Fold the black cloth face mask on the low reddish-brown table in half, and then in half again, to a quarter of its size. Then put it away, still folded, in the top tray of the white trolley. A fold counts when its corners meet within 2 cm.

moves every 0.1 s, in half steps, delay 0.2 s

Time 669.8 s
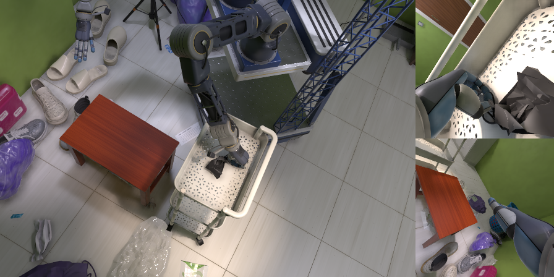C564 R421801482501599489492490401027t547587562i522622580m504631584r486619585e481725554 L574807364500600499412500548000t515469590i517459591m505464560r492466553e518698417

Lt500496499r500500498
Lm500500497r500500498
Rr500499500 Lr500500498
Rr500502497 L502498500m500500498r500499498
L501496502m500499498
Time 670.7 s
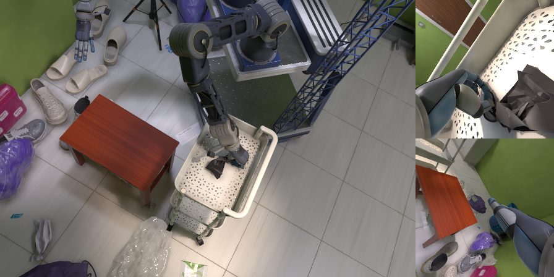C564 R421801482501599489492490401027t547587562i522622580m504631584r486619586e481725554 L574806364501600499413501548000t515469590i517459591m505463554r492465549e517697418

L502486500502500499500t500495498
L502490500
L502494500500500500500
hold
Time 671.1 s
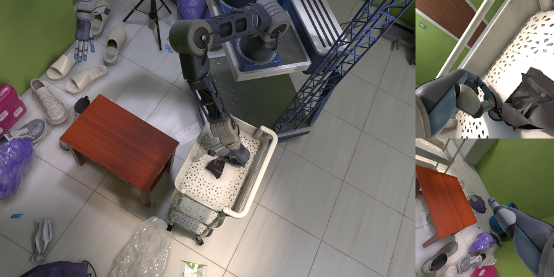C564 R421801482501599489492490401027t547587562i522622580m504631584r486619585e481725554 L574803365501600500412501548000t515469591i517459591m505463554r492465548e517695419

hold
hold
L502490507
L503480511
L503472513
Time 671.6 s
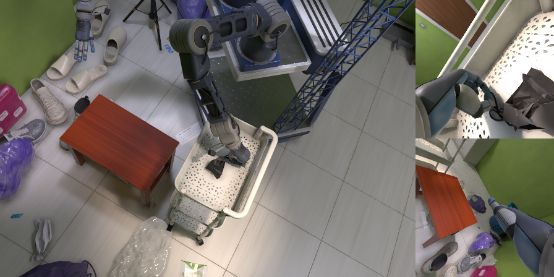C564 R421801482501599489492490401027t547587562i522622580m504631584r486619585e481725554 L574803365501600500412501548000t515469591i517459591m505463554r492465548e517694420

L503468515500500502500
L504466515
L501464513
L494462507
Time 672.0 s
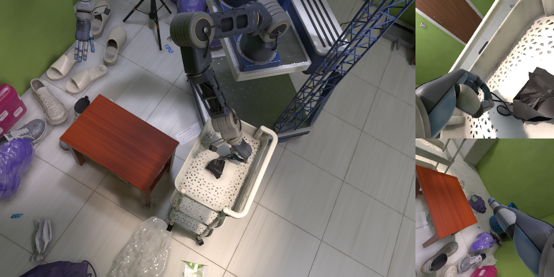C564 R421801482501599489492490401027t547587562i522622580m504631584r486619585e481725554 L575796368500600500412500548000t515469591i517459591m505463554r492465548e518687423

L490462500
L487462493
L482464488
L479468483
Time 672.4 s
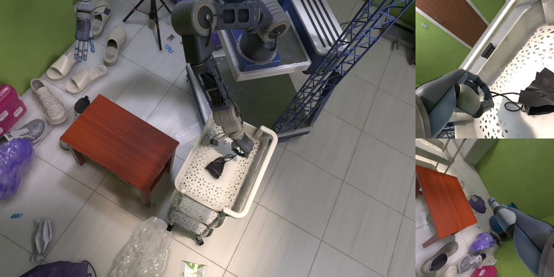C564 R421801482501599489492490401027t547587562i522622580m504631584r486619585e481725554 L573788369500600500412500548000t515469591i517459591m505463554r492465548e517682428

Rr500499500 L480472481
Rr499502497 L476474480
L475478477
L473482475
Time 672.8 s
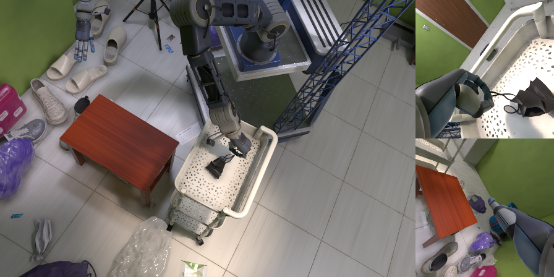C564 R421801482501599489492490401027t547587562i522622580m504631584r486618587e481725554 L568782365500600500412500548000t515469591i517459591m505463554r492465548e516681432

L473482475
Rr500503496 L473482475
L473484477
L478488480
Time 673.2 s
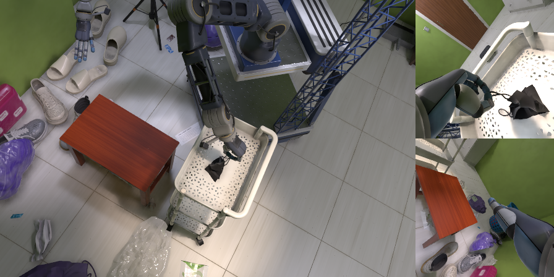C564 R421801482501599489492490401027t547587562i522622580m504631584r485619586e481725554 L562778359501600500412501548000t515469591i517459591m505463554r492465548e514682434

L485490486
hold
hold
hold
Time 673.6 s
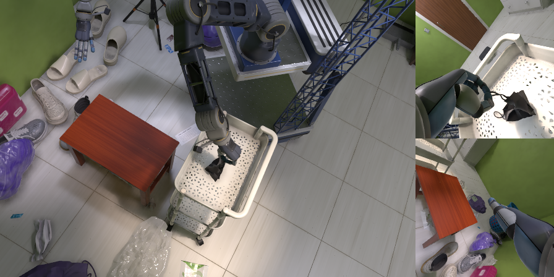C564 R421801482501599489492490401027t547587562i522622580m504631584r485619585e481725554 L558775356501600500412501548000t515469591i517459591m505463554r492465548e514683434

hold
hold
hold
Rr500499500
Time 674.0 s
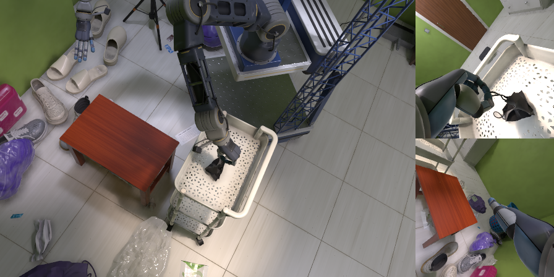C564 R421801482501599489492490401027t547587562i522622580m504631584r485619585e481725554 L558775356501600500412501548000t515469591i517459591m505463554r492465548e514683434

R502496500r500502497 L500498500
R502490500r500503496e500494498 L500492500e502492499
R502482500e500486498 L502482500e503482497
R502474500e500478498 L502472500e500474498
R502466500e500468498 L502466500e499468498
R500456500e499460498 L502458500e498460500
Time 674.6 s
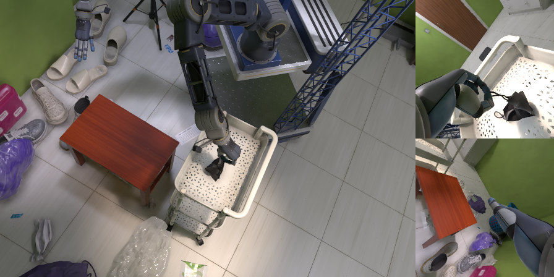C564 R421799482501599489492490401027t547587562i522622580m504631584r486619585e481721554 L557773355501600500412501548000t515469591i517459591m505463554r492465548e514679434

R500448500e500454498 L502450500e500454500
R502442500e500448500 L502442500e501450504
R502444500e500450500 L502446500e501452504
R502452500e500458500 L500454500e500458502
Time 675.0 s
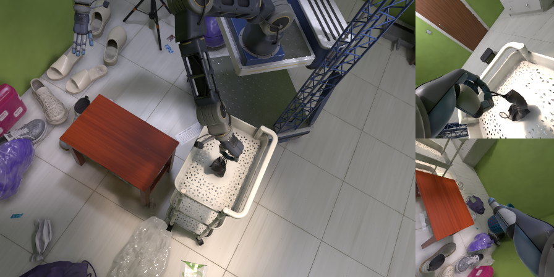C564 R421789482501599489492490401027t547587562i522622580m504631584r486619585e481711555 L558763355501600500412501548000t515469591i517459591m505463554r492465548e514669434

R502458500e500460498 L500456500e500460500
R502460500e500462498 L502458500e500462500
R502462500r500499500e500466498 L502462500e498464500
R502458500r500502497e500462498 L502460500e499462498
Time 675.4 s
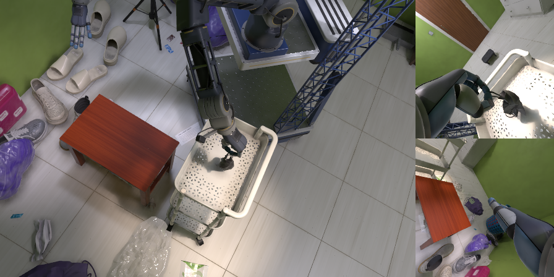C564 R421778482501599489492490401027t547587562i522622580m504631584r486619585e481701555 L557752355501600500412500548000t515469591i517459591m505463554r492465548e514660434

R502454500e500458498 L502456500e500458498
R502454500e500458498 L502456500e500458500
R502456500e500460498 L502456500e500460500
R500458500e499462498 L502458500e500462500
